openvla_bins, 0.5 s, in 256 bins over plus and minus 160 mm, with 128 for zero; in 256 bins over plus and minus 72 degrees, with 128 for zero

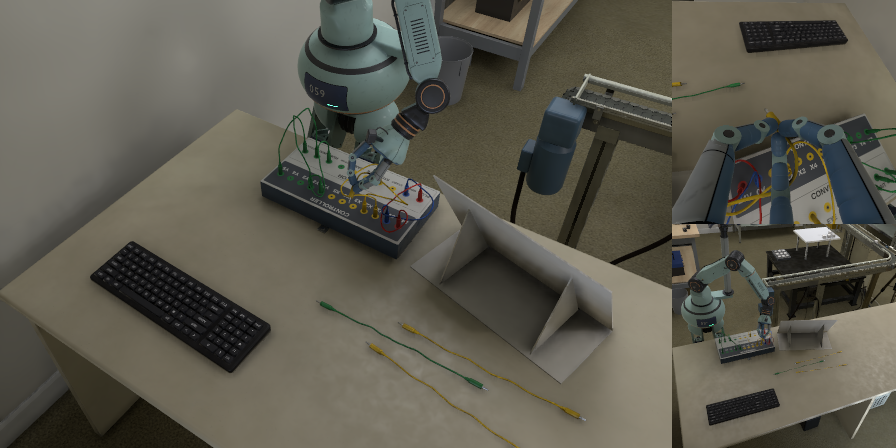R 45 -92 1410, -63 72 31, -26 -56 78, 6, tips 0 -17 147, 8 -3 141, -7 -2 141. Base. Camera 1147, 0 -70 -71

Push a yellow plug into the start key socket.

172 103 131 154 86 105 12 128 128 128 128 128 128 128 128 128 128 128 128
